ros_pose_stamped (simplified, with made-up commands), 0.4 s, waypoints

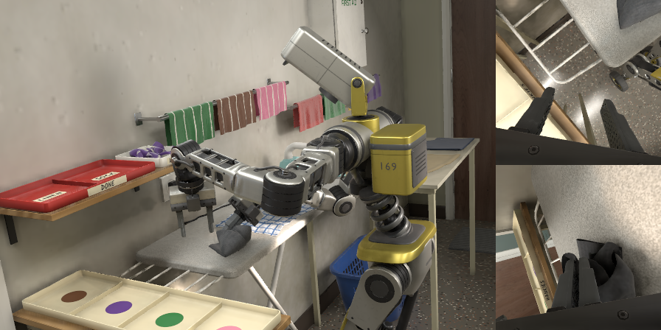R 409 202 921, 40 70 -59, -14 -59 -80, 4. L 314 442 1030, 13 -16 -98, -76 -65 1, 60. Base. Camera -568 1483 1513, 55 -80 -24, -84 -54 -10
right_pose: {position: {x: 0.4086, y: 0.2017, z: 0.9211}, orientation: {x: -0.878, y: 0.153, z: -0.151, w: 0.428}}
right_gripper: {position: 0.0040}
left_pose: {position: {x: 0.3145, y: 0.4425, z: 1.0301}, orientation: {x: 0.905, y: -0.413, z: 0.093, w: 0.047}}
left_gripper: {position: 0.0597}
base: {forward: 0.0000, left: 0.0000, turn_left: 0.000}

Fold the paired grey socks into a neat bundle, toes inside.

right_pose: {position: {x: 0.4076, y: 0.1990, z: 0.9191}, orientation: {x: -0.878, y: 0.154, z: -0.151, w: 0.428}}
right_gripper: {position: 0.0000}
left_pose: {position: {x: 0.3146, y: 0.4426, z: 1.0298}, orientation: {x: 0.903, y: -0.416, z: 0.092, w: 0.047}}
left_gripper: {position: 0.0590}
